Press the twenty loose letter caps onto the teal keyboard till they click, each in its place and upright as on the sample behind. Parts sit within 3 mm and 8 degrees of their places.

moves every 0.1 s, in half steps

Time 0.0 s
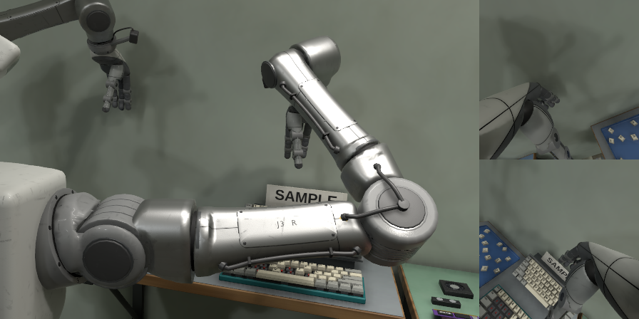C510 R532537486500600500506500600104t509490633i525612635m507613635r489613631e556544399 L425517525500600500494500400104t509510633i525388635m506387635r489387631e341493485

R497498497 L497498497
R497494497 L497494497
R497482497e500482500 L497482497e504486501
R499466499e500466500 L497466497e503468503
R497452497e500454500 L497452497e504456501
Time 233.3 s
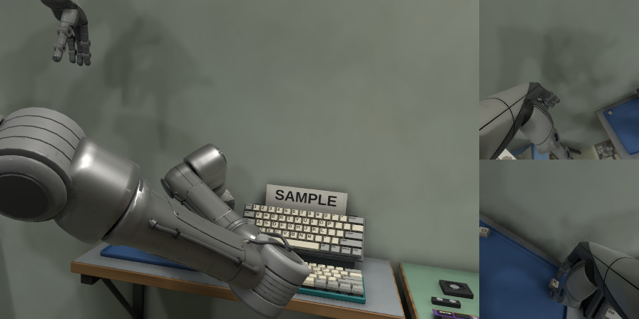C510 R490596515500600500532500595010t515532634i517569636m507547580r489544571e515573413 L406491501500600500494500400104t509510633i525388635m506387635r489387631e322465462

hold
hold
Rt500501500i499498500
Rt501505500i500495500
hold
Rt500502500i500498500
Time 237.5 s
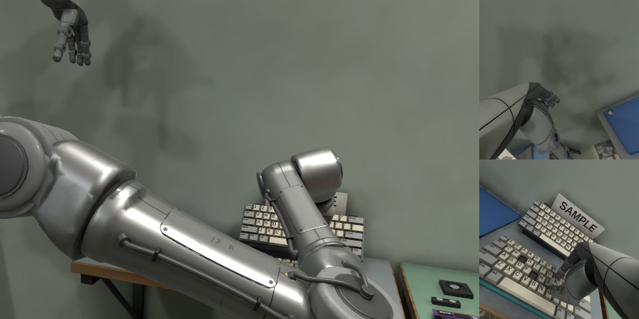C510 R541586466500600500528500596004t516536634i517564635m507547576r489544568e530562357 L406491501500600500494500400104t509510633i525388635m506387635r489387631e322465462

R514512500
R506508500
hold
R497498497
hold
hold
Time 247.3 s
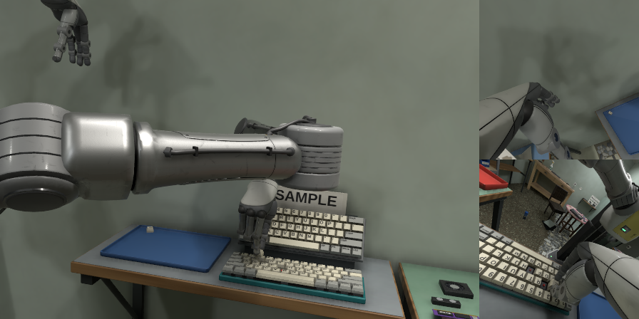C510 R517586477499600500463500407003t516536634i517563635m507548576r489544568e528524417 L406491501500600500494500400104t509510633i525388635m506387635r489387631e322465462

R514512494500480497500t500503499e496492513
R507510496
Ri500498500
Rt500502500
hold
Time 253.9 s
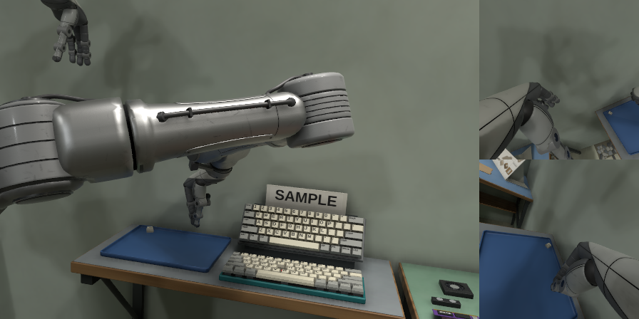C510 R477584511500600499448501585000t517543635i518556636m507547578r489544569e528507414 L406491501500600500494500400104t509510633i525388635m506387635r489387631e322465462

R455500525504538499500t500503499e486518537
R458502525503536497500m500500501
R459504524501532499500m500500501r500500501
R459502524503530500500i500499500
R460502523503530500500
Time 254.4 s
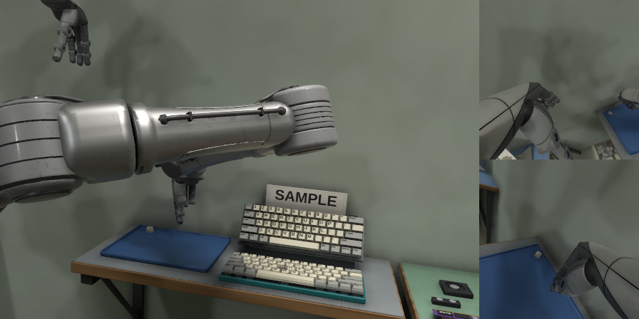C510 R467584518500600499478501597000t517543635i518556636m507547579r489544571e524513423 L406491501500600500494500400104t509510633i525388635m506387635r489387631e322465462

R462502521501526499500t501505498i501498499
R465504521501524499500t501505499i501496499r500500499
R466504520501522499500t501505499i501495499m500500499
R467504518501520499500m500500498r500500498
R470504518501518499500t500504499i500496499
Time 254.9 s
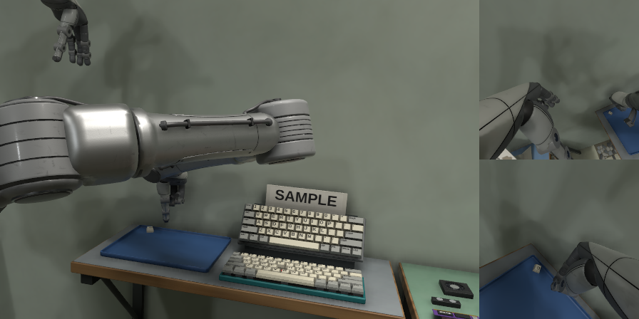C510 R458586524500600500500500600000t517544635i518557636m507547578r489544570e518518433 L406491501500600500494500400104t509510633i525388635m506387635r489387631e322465462

R472504517500516500500e473508535
R475504514500516500500
R477504511501514499500t500503499m500500501r500500501
R479506510501512499500
R482506510500510500500
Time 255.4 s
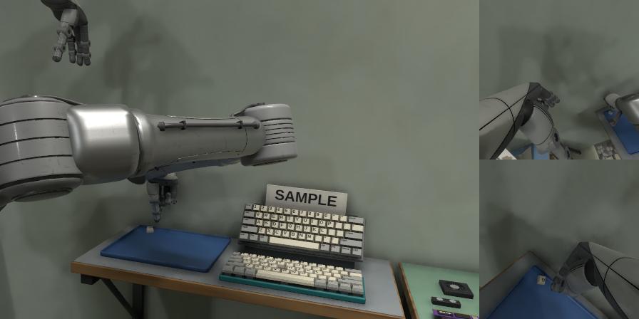C510 R452588528500600500514500599000t517543635i518556636m507547578r489544569e512521441 L406491501500600500494500400104t509510633i525388635m506387635r489387631e322465462

R484506507500508500500
R487508504500506500500t501504499
R492508503501504499500
R494506500
R496502499500502500500
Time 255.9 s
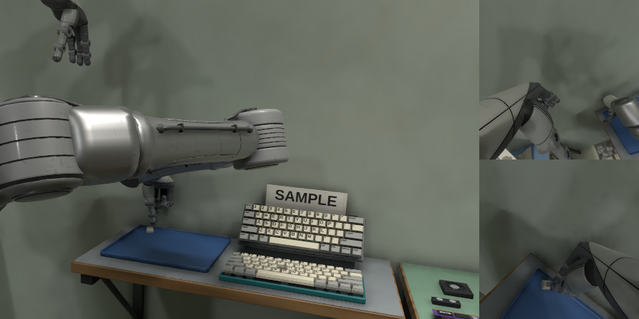C510 R449590530500600500519500598000t517543635i518556636m507547578r489544570e509523444 L406491501500600500494500400104t509510633i525388635m506387635r489387631e322465462

hold
hold
hold
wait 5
R497498497e500538497
Re501572493
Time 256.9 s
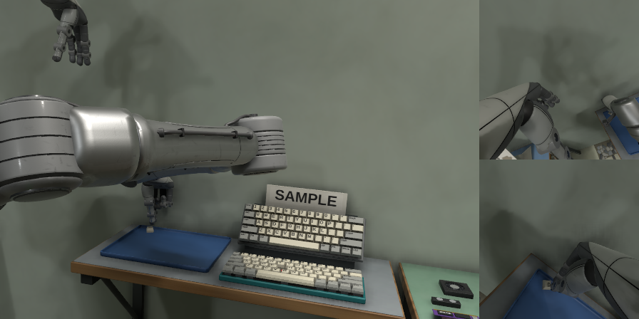C510 R449590530500600500519500598000t517543635i518556636m507547578r489544570e509526444 L406490501500600500494500400104t509510633i525388635m506387635r489387631e322464462

R499500499e497586492
Re490584496
Re484588493
Re479592493
Re472588494
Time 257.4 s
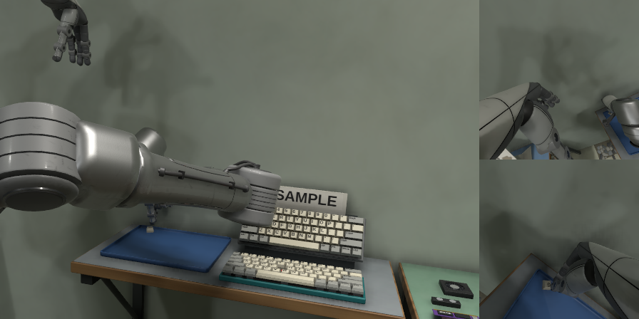C510 R449590530499600500519500598000t517543635i518556636m507547578r489544570e507548441 L406491501500600500494500400104t509510633i525388635m506387635r489387631e322465462

Re463590494
Re459582496
hold
Re487518501
hold
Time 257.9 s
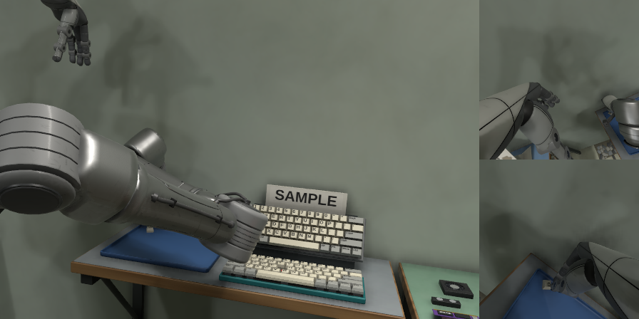C510 R449591530500600500519500598000t517543635i518556636m507547578r489544570e501563440 L406491501500600500494500400104t509510633i525388635m506387635r489387631e322465462

hold
hold
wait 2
R492504500
R483512503
R486514503
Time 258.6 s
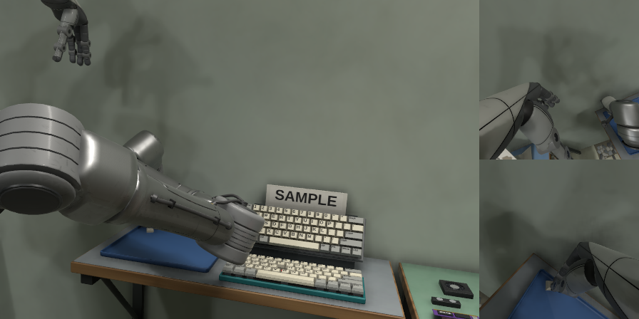C510 R447592531500600500519500598000t517543635i518556636m507547578r489544570e499564440 L406491501500600500494500400104t509510633i525388635m506387635r489387631e322465462

R493512499
R497508494
R497502489
R496502484
R493502482
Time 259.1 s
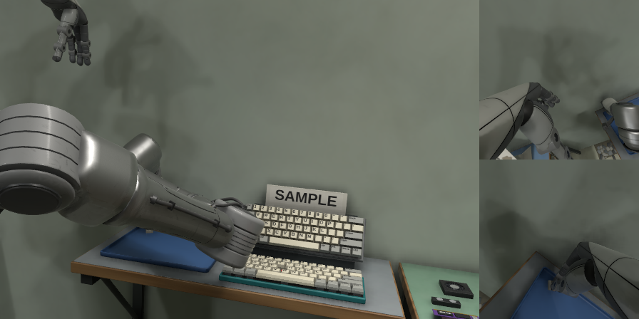C510 R447594529500600500519500598000t517544635i518556636m507547578r489544570e499566439 L406491501500600500494500400104t509510633i525388635m506387635r489387631e322465462

R494500483
R496500487
R497494492
R499488493
R503482494t500500499i500501500m500500501
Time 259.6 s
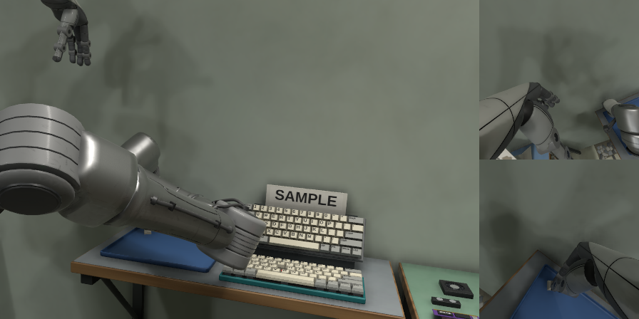C510 R446592527500600500519500598000t517543635i518556636m507547578r489544570e500566438 L406491501500600500494500400104t509510633i525388635m506387635r489387631e322465462

R507482496t499493499i499508500r500500501
R506488497t498489499i498515501m500500502r500500502
R503494497i498514500
Ri499506499
Ri500501499
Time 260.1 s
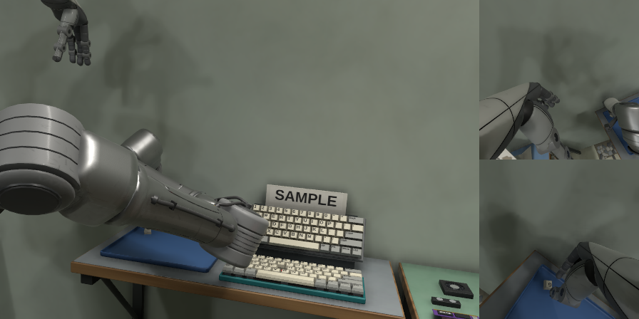C510 R448591527500600500519500598009t516532634i516569635m507547581r489544572e501565438 L406491501500600500494500400104t509510633i525388635m506387635r489387631e322465462

hold
hold
R496498499500488500500
R493500499500474500500
R492504500500460500500
R492504500500452500500
